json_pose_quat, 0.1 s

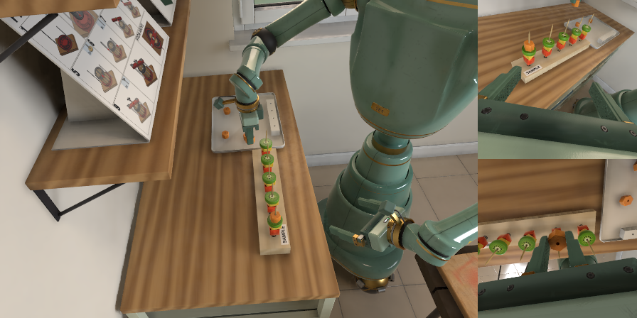R 475 -238 971, 0 0 -100, -53 -85 0, 27. L 487 162 972, 5 -89 -45, -100 -5 0, 110. Camera 986 400 1719, -41 -56 -72, -77 64 -6
{"right": {"position": [0.475, -0.238, 0.971], "rotation": [0.002, 0.961, -0.276, -0.001], "gripper": 0.027}, "left": {"position": [0.487, 0.162, 0.972], "rotation": [0.359, 0.619, -0.587, 0.379], "gripper": 0.110}}

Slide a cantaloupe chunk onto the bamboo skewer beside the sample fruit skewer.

{"right": {"position": [0.494, -0.196, 0.974], "rotation": [-0.002, 0.948, -0.317, 0.001], "gripper": 0.025}, "left": {"position": [0.486, 0.162, 0.972]}}
